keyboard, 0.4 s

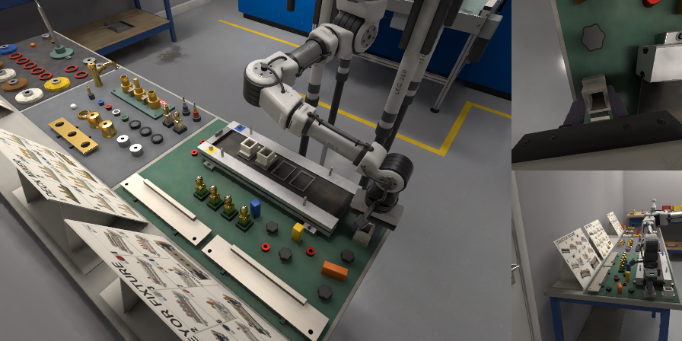R 286 684 426, 0 100 0, -86 0 51, 37. Base. Camera 715, 0 73 69, 100 0 0

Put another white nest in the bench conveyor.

> a1 r29 w1 x10
